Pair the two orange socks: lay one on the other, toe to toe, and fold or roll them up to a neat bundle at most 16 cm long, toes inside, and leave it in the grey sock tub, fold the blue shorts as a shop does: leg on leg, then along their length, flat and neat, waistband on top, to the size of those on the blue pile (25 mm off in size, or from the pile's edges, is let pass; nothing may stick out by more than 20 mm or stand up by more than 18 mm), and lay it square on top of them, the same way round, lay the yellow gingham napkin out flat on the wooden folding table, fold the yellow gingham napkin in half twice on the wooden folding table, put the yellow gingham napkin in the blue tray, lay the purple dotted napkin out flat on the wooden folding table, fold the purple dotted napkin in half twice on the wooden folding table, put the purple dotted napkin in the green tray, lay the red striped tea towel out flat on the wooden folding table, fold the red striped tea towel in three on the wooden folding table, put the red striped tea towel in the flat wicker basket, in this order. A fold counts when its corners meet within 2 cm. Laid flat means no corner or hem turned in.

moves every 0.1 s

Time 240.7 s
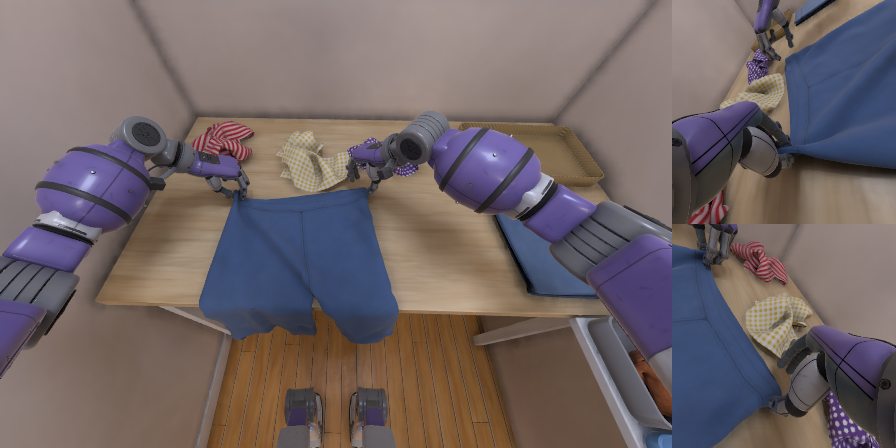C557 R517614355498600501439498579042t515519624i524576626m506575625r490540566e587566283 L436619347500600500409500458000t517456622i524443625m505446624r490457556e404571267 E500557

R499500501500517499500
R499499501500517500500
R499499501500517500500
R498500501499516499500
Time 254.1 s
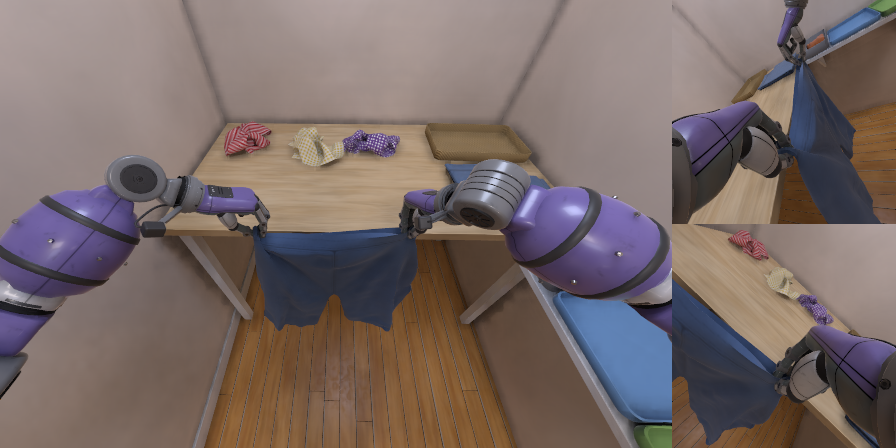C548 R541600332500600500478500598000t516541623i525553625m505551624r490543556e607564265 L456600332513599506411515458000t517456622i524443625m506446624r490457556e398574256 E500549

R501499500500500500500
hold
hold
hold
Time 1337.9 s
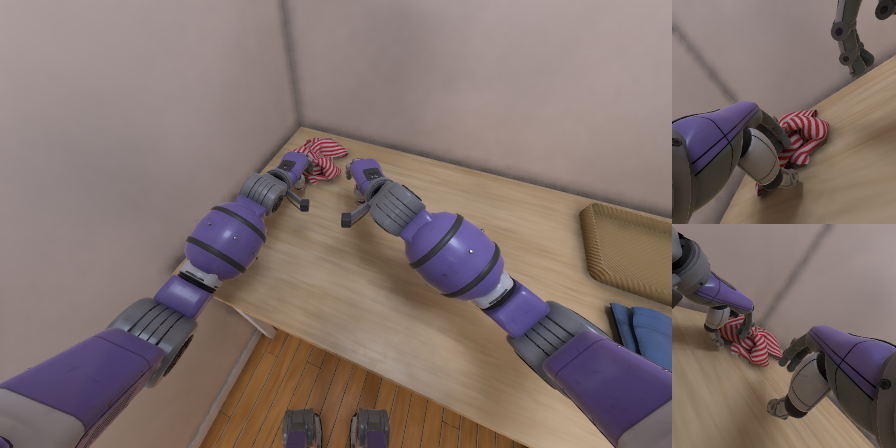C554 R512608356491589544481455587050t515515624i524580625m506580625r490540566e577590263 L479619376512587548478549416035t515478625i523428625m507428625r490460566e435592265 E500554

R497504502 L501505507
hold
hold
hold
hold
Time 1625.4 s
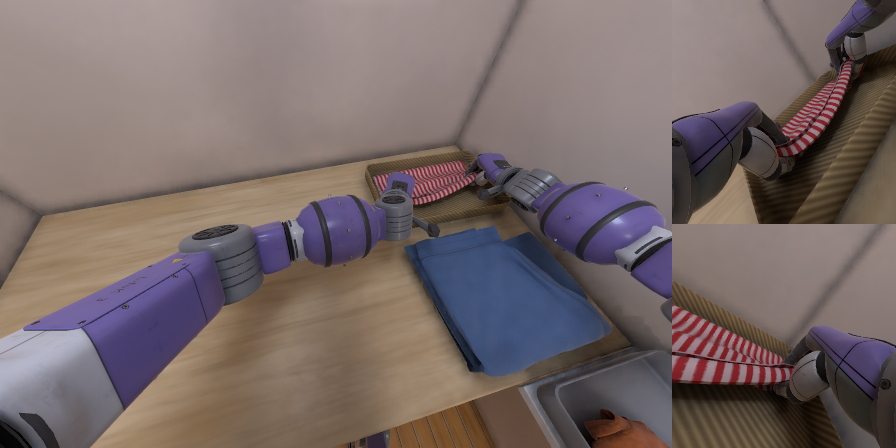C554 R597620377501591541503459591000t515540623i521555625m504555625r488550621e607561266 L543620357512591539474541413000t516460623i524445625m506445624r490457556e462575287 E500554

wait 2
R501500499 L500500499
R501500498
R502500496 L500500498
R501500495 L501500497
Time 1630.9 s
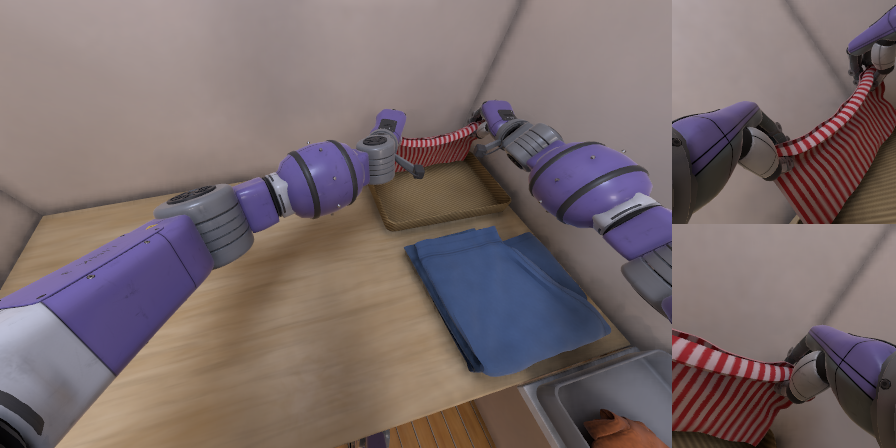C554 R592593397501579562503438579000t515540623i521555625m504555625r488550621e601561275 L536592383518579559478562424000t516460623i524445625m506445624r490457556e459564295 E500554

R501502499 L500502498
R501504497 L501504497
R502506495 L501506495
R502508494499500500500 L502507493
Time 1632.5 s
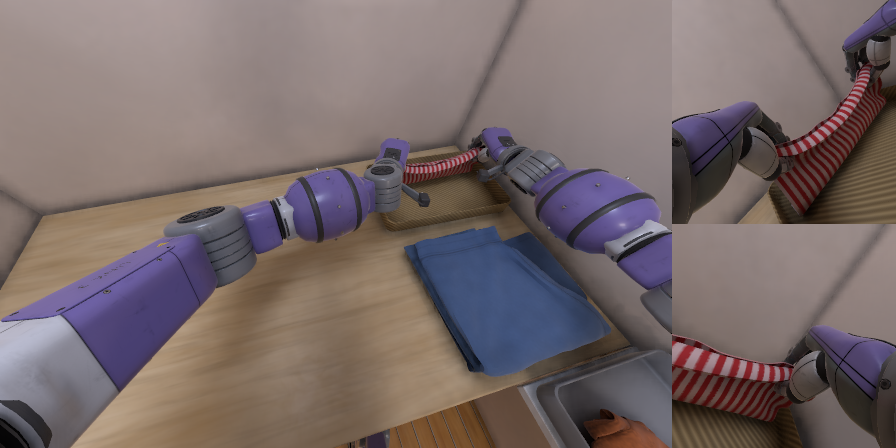C554 R595606386501584555503445584000t515540623i521555625m504555625r488550621e605564267 L539605372516584553476555420000t516460623i524445625m506445624r490457556e459570291 E500554

R502507493498500500500e505495497 L502508493
R502509493497500500500e504496497 L502509493498500501500
R502507494497500500500e504497498 L502509492497500501500
R502508494497500500500 L502508492497500501500
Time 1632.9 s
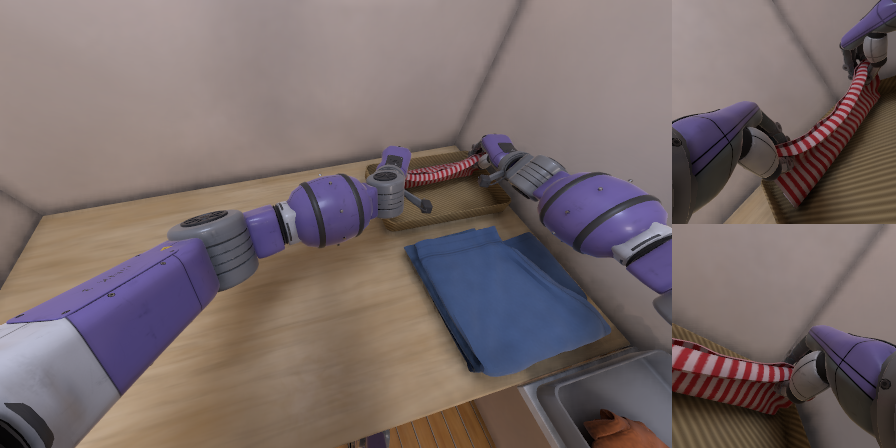C554 R596609383501586551503449586000t515540623i521555625m504555625r488550621e606562266 L540609368515586549476551418000t516460623i524445625m506445624r490457556e460571290 E500554

R502507493498500500500 L502508492497500501500
R502507493498500500500 L502507493497500501500
R502508493497500500500 L502508493e500499500
R502508494497500500500 L501508493498500501500e500499500
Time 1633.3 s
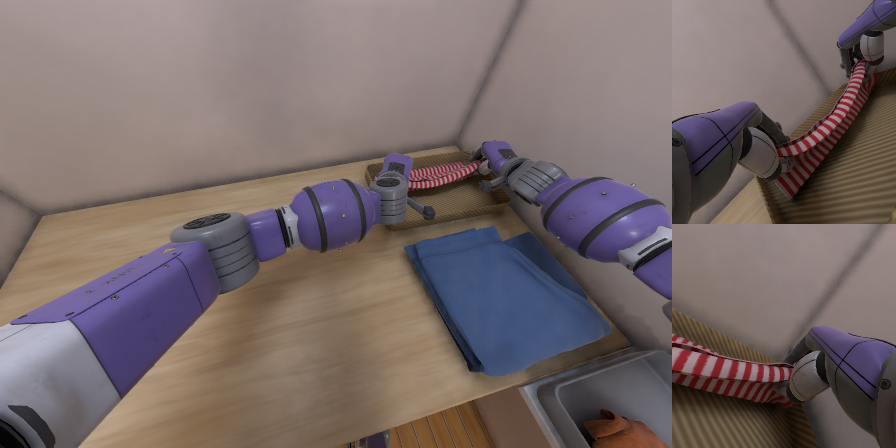C554 R597612380501588548503452588000t515540623i521555625m504555625r488550621e608562265 L541612365514587547475549416000t516460623i524445625m506445624r490457556e460572290 E500554

R502507494497500501500 L501508493497500501500
R501508494497500500500 L501508493497500501500
R501508495498500500500 L502508493498500501500
R501508495498500500500 L502509493498500501500
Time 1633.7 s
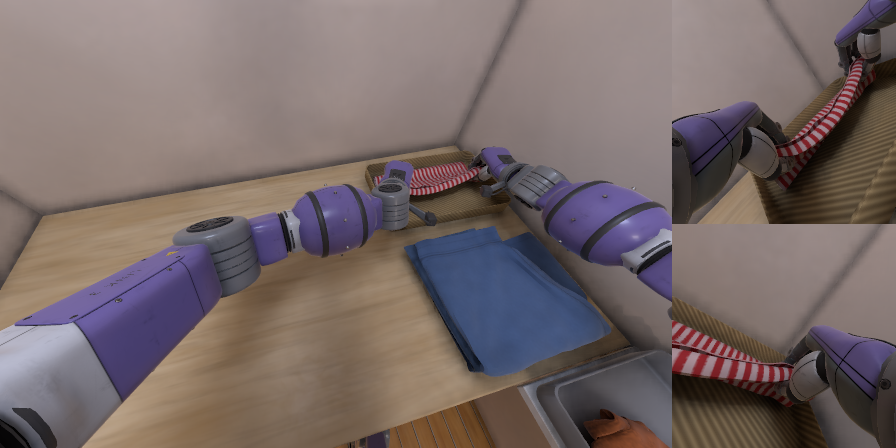C554 R597616378501589545503455589000t515540623i521555625m504555625r488550621e608562264 L542615362513589543474545415000t516460623i524445625m506445624r490457556e461573289 E500554

R502507495498500500500 L502509492498500501500
R502507495497500500500 L502508492497500500500
R502507494 L502507492
R502506494498500500500 L502507493498500501500
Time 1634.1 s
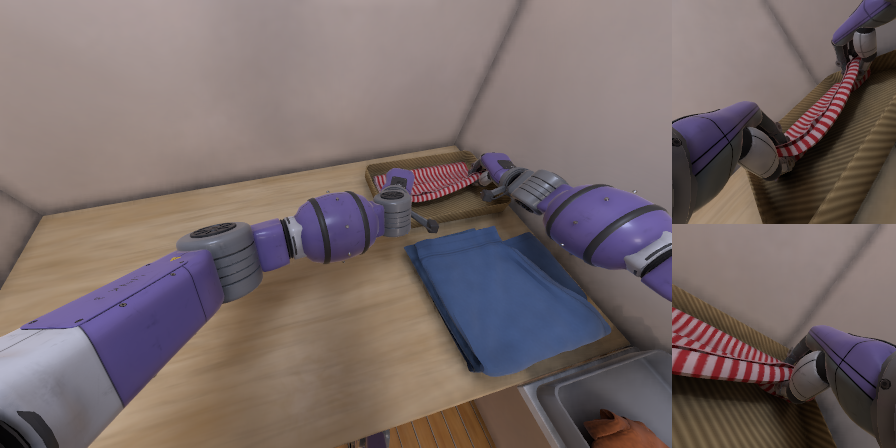C554 R598619375501591542503458591000t515540623i521555625m504555625r488550621e609561263 L543619358512591540474542413000t516460623i524445625m506445624r490457556e461574287 E500554

R501505495 L501506493
R501503497499500500500 L501504495
L501502498499500500500
hold
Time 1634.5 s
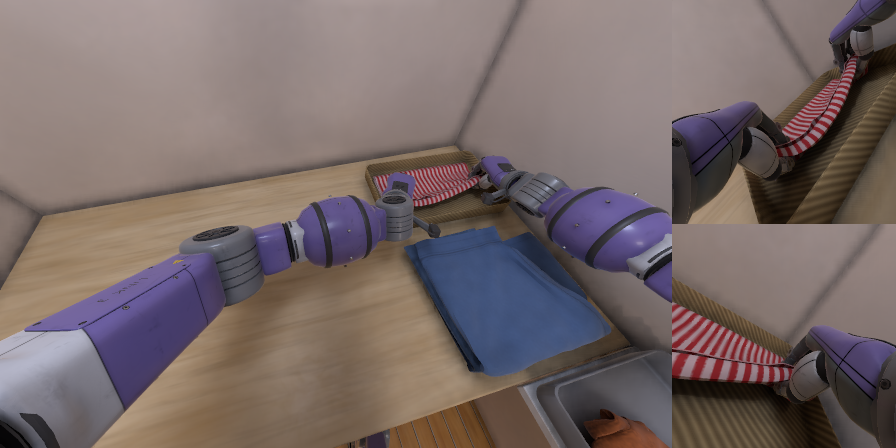C554 R598620374501591541503459591000t515540623i521555625m504555625r488550621e609561263 L543620357512591539474541412000t516460623i524445625m506445624r490457556e462575287 E500554

hold
hold
R500501498496500500500t501512496i499492497m501497499r500501500 L500500498496499501500t501489496i499505498m499505498e501492506
R500501496492499500500t500501499i500501499m501504500r499508501 L500501497492498502500t500499499i500498500m500498500r500501504e503486510
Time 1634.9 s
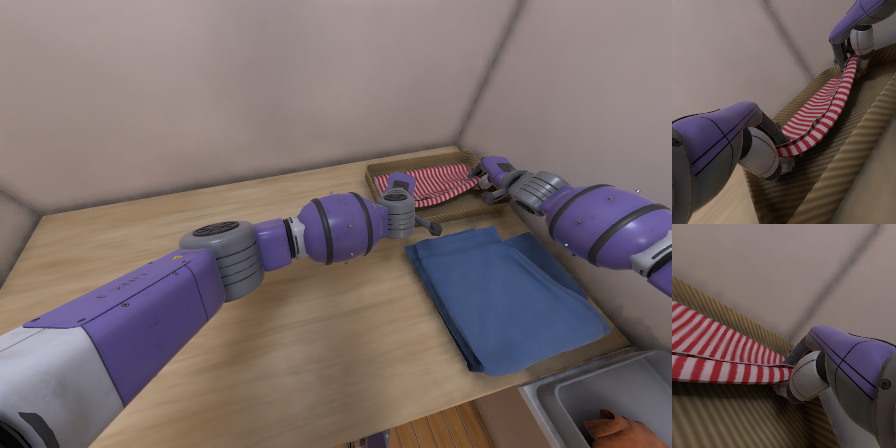C554 R598620373501593537502463593000t515540624i521555625m504555625r488551621e610560263 L543620356511593535474537411001t516461623i524445625m506445624r490457556e462574288 E500554

R501501495490499500500t500490500i500510500m500511500r500516501 L499501497491497503500t499509501i500490500m500490501r500501505e505487508
R501502494490499501500t500486501i500513500m500512500r500513500 L499501497491497503500t499513501i500488500m500488501r500503507e506488507
R500501494490499501500t500486501i500511501m500509501r501509499 L500501496490497502500t499512501r500502507e506486508
R499501495489498500500t500493501r500505499 L500501496490497502500t500506501e507488507
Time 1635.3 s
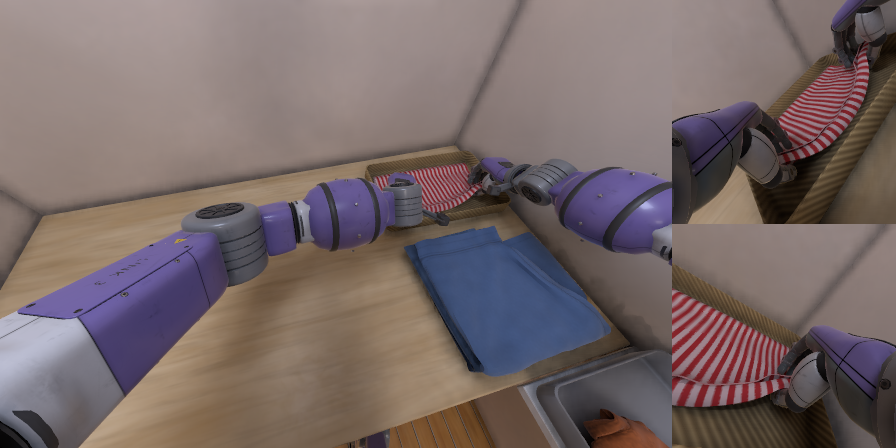C554 R598621370500597523501477597027t515526624i521568625m504568625r488566621e611552267 L543621354506597522478523405025t515473624i524433625m506433625r490460565e465568291 E500554

R499501495490498500500i500501500r500503500 L500501497490497503500
R499501495491499500500 L501501497491498503500
R500500497494500500500 L501500498494499501500
hold
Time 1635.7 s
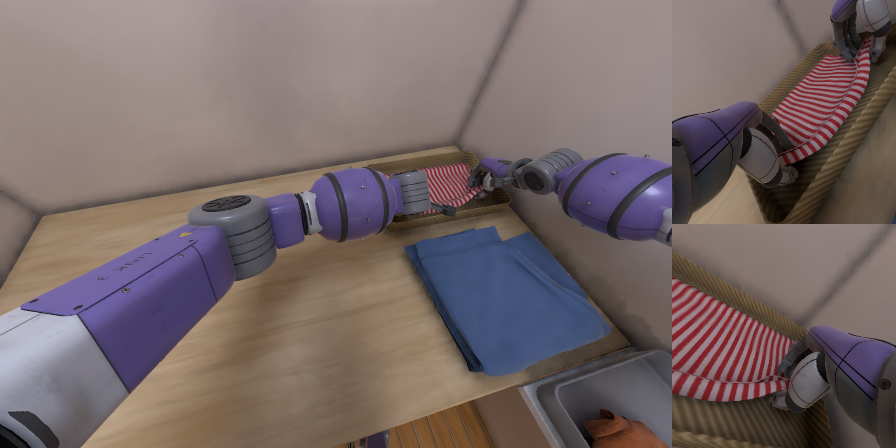C554 R598622368500599513500487599028t515525625i521568625m504568625r488569622e611549270 L543622353503599512480512403027t515474625i524432625m506433625r490460566e468565292 E500554

R500500500
hold
hold
R500499499496499500500t500498500i500502500m500502500r500503500 L500500500496499501500t500502499i500498500m500497500
R500499498492499500500t500493500i500508500m500508500r500508500 L500499499492498502500t500508499i500492500m500492500e508489504
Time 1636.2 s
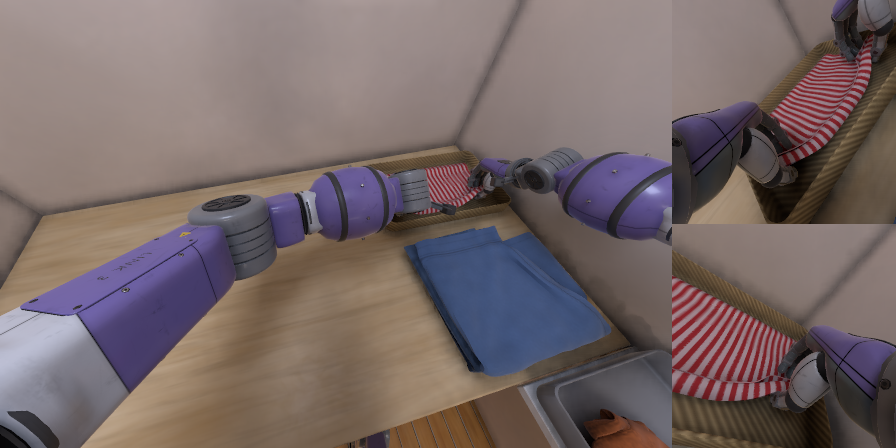C554 R598622368500599510499490599029t515524625i521569625m504569626r488569622e610548270 L543622353502600510480510403028t515474624i524432625m506432625r490460566e468565292 E500554

R500498499490499500500t500487500i500513500m500513500r500513500 L501498499491498502500t500512500i500489500m500489500e510484506
R501499498489499500500i500511500m500511500 L501498499490498502500
R500498498490499500500r500506500 L501499500490498502500t500505500
R501498498490499500500 L501499500490498502500
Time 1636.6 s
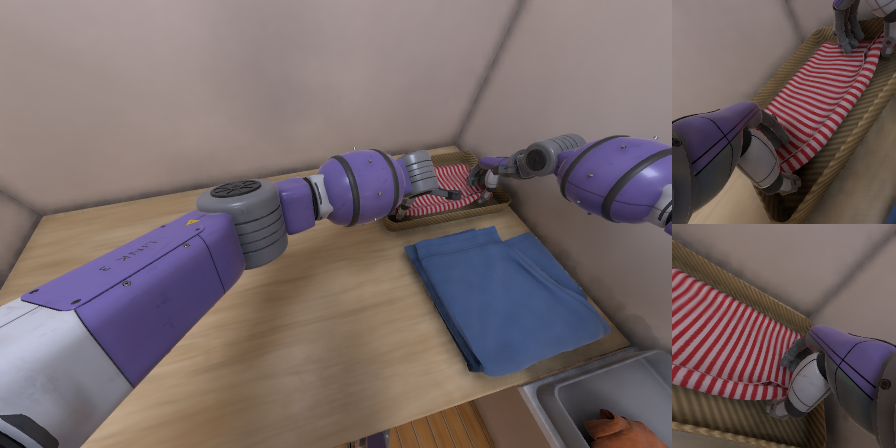C554 R599621366500600495498505600054t515512625i521582625m504582626r488582622e608547275 L543621352499600495483495402049t515485624i524421625m506421625r490460566e473560294 E500554

R500498499490499500500 L500499499490498502500e512489502
R500498499490499499500 L500499499491499501500e512486502
R500498498490499499500 L500498500491498501500e515488500
R500497499491499500500 L501498500491498502500
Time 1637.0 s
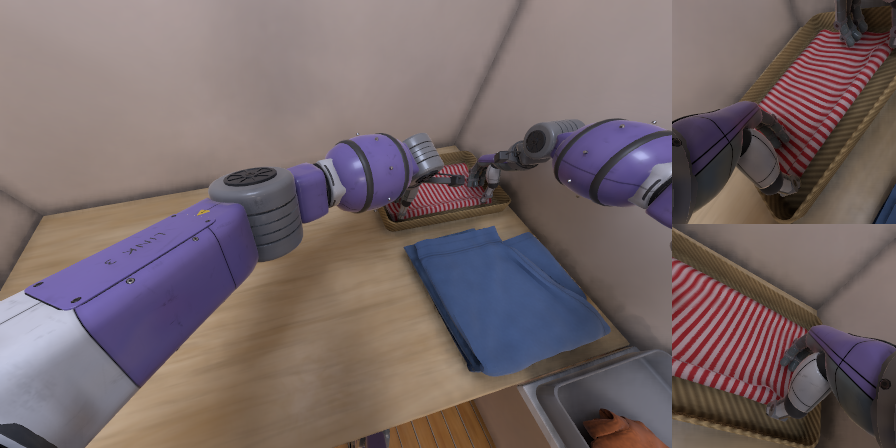C554 R599620365500598481496519598055t515512625i521582625m504582626r487583622e603546280 L543621351498598481486481403050t515486624i524421625m506421625r490460566e479555294 E500554

R500501498 L500500499
R500499500498500500500
L499500500500500500500
L500500500
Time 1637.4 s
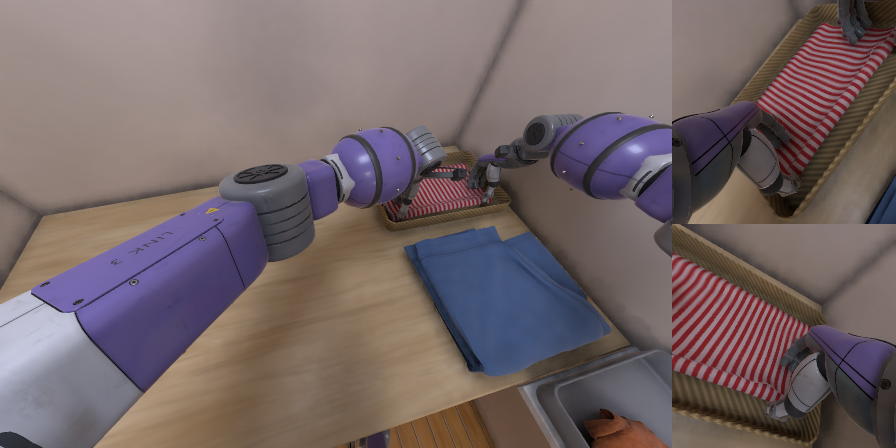C554 R599620365500597476496524597055t515512625i521582625m504582626r488583622e601546282 L543620351496597477487476404050t515486624i524421625m506421625r490460566e482554293 E500554

hold
hold
hold
R500498500 L500498500
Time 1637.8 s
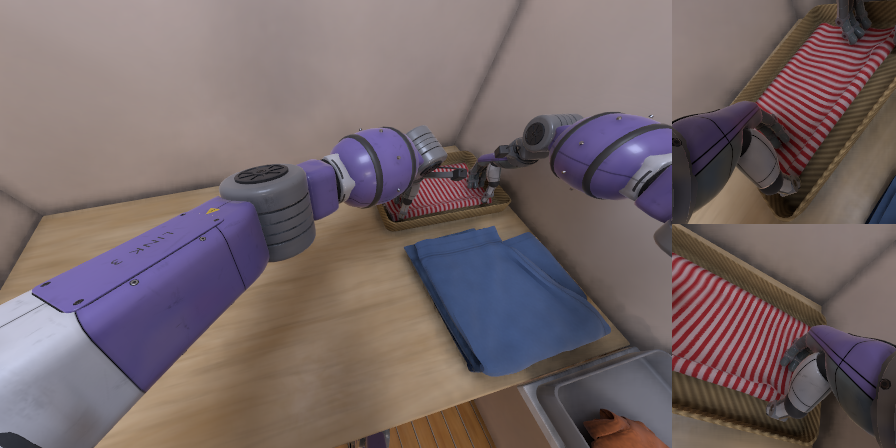C554 R599620365500597476496524597055t515512625i521582625m504582626r487583622e601546282 L543620351497597477487476404050t515486624i524421625m506421625r490460566e482554293 E500554

R500495500 L500495500
R500492500 L500492500
R500489500 L499490500
R500487499501500500500 L499487499
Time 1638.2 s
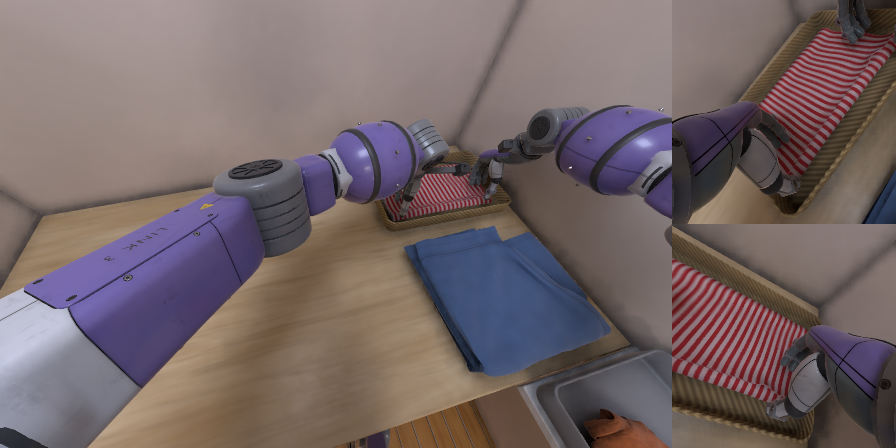C554 R599616365500597476496524597055t515512625i521582625m504582626r487583622e602545281 L543617350497597477487476404050t515486624i524421625m506421625r490460566e481553294 E500554

R499485498503500500500e510490493 L499485499502500499500
R498482497504500500500e514488489 L498482498504500499500e483492509
R497480497505500500500 L496481496505500499500e480489511
R496480495506500500500 L495480495506500499500e480490510
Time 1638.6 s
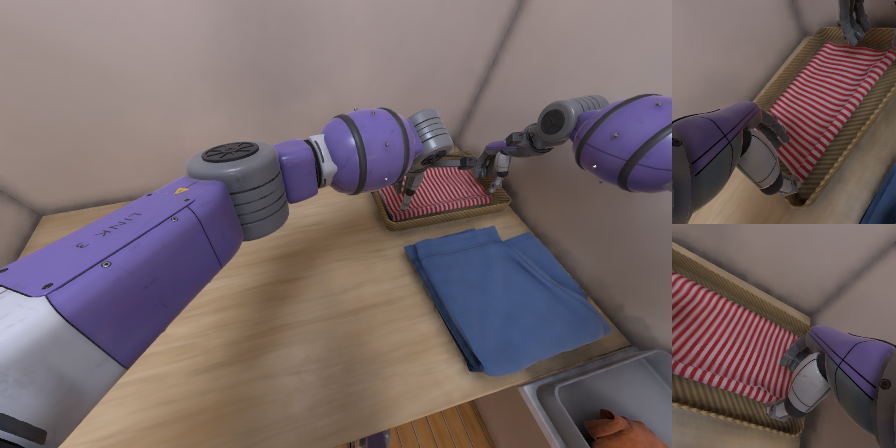C554 R598608364501598483496518598055t515512625i521582625m504582626r488583622e607540277 L542609349498599483487483402050t515486624i524421625m506421625r490460566e474550298 E500554

R495478496507500501500 L496477496507500499500e482490507
R495480495507500501500 L496479495506500500500e484492506
R494478495507500501500 L495478496506500499500
R494479494506500500500 L495479496506500499500
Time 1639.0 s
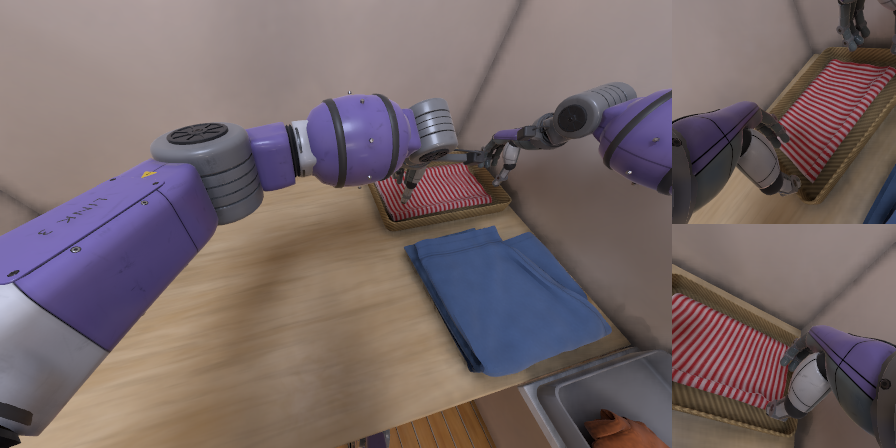C554 R595599362500600493496507600055t515512625i521582625m504582626r488583622e613537270 L540599348499600493487493401050t515486624i524421625m506421625r490460566e466546301 E500554

R494479495506500500500 L496479496506500499500
R495484496505500501500 L497484496505500500500
R497488498504500501500 L498488497504500500500
R499494499 L499494499
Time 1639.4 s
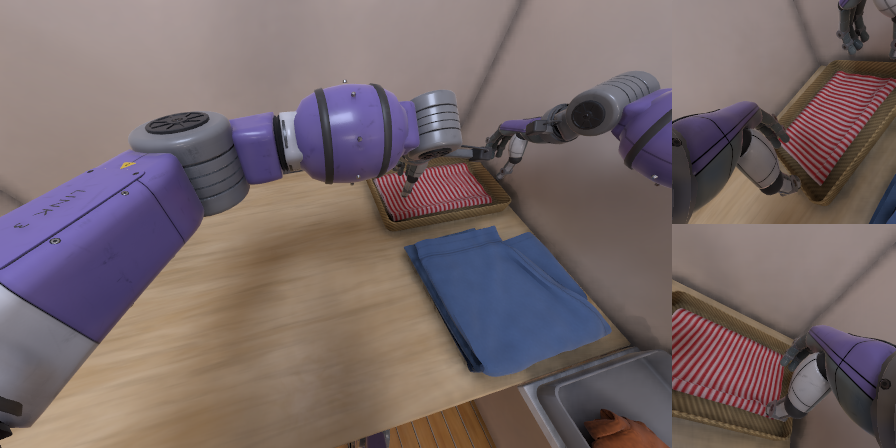C554 R593592361499600500496500600055t515512625i521582625m504582626r488583622e617535266 L539593347500600501487501401050t515486624i524421625m506421625r490460566e462544302 E500554

hold
L500500500
R500501500
hold
hold
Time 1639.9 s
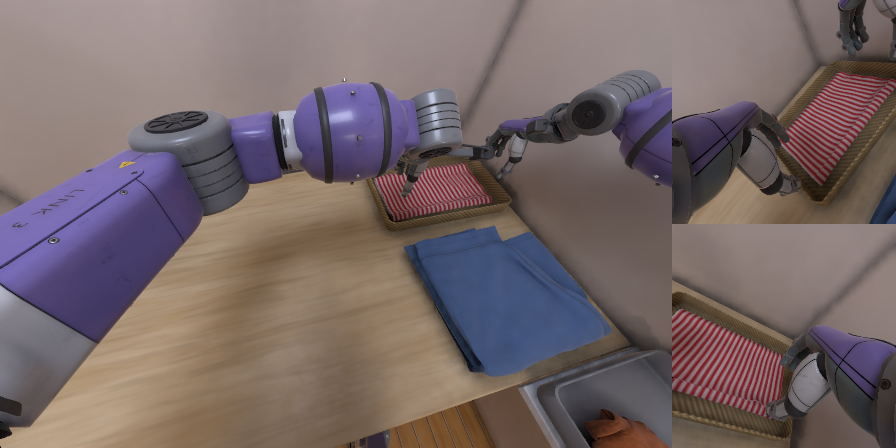C554 R593592361499600500496500600055t515512625i521582625m504582626r488583622e617534265 L539593347500600500487500401050t515486624i524421625m506421625r490460566e462543302 E500554

R498498498502500500500t500495500i500504500m500504500r500505500 L494498498502500500500t500505500i500494500m500494500
R496495495505501500500t500490500i500510500m500510500r500510500 L488495495504500499500t500511500i500489500m500489500
R493491491508502500500t500485500i500515500m500515500r500514500 L480491492507499499500t500515500i500485500m500485500
R490489489509502500500t500484499i500515500m500516500r500515500 L475489489509499499500t500517500i500484500m500483500e470496501
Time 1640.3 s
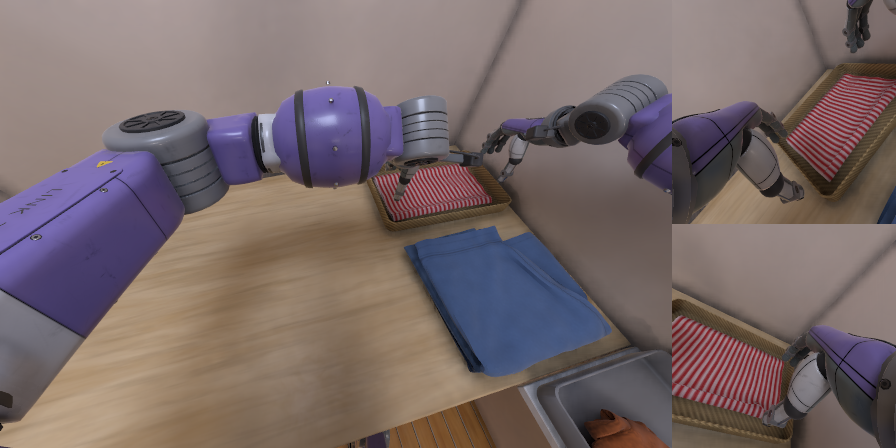C554 R591590358500600509498491600082t515499625i521596626m504595626r487596622e619534262 L533590344501600508488508401077t515499624i524407625m506407625r490460566e456544302 E500554

R490488488510501500500t500486498i500510499m500514499r500513500 L472488488510499499500t501516499i500488500m500484500e468495500
R490489489510501500500i500507499 L472489489510499499500e469497499
R491490488510502500500m500504500r500504500 L473490489510499499500i500495499e471498498
R490489489510502500500 L473489489509499499500
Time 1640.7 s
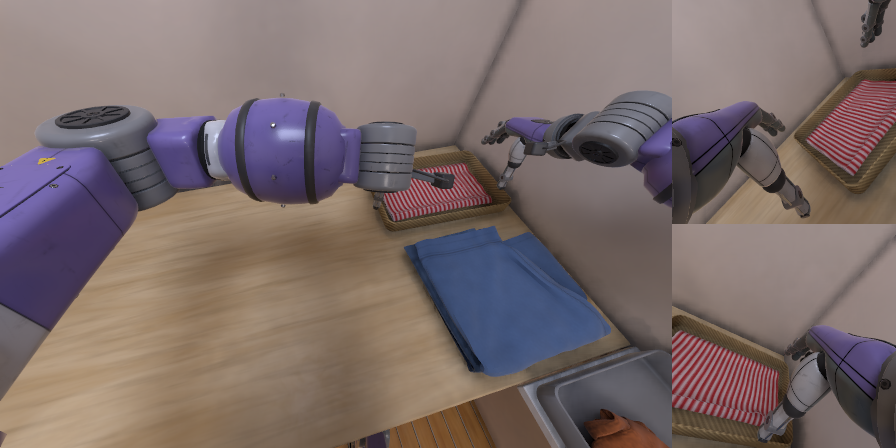C554 R587585354500597524500476597096t515488623i521606624m504607625r487606622e622533254 L521585340503597524489524404096t515512623i524396625m506394625r490460566e442542302 E500554

R490488489510502500500 L473489489509499499500
R490489490509502500500 L473490489509499499500
R493492491508501500500 L478492491508499500500
R495494494506500500500 L485494495505499500500
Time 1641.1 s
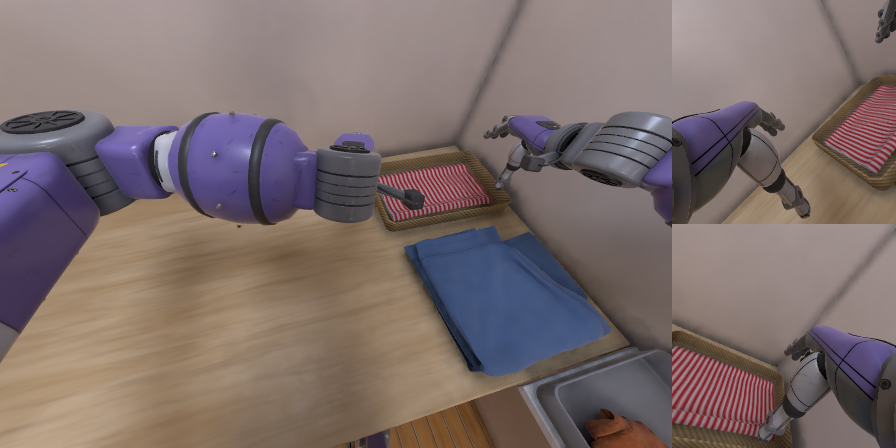C554 R583580350501593536502464593096t515488623i521605624m504607626r487607622e624533248 L511581336504593536491536407096t515512623i524394624m506394625r490460566e431542300 E500554

R497497497 L492497498503500500500
hold
L500501500
hold
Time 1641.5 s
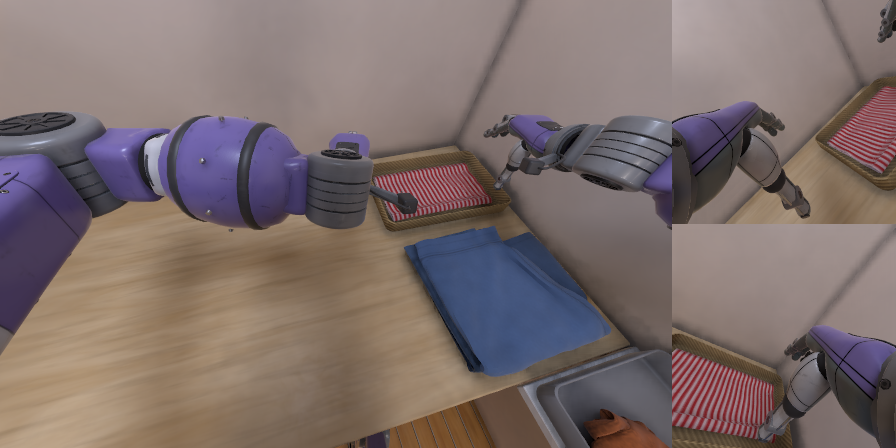C554 R583580350501593538502462593096t515488623i521605624m504607626r487607622e624533247 L509580336504593538491538408096t515512623i524394624m506394625r490460566e429542299 E500554

hold
hold
B497500500
B490500500
B479499500
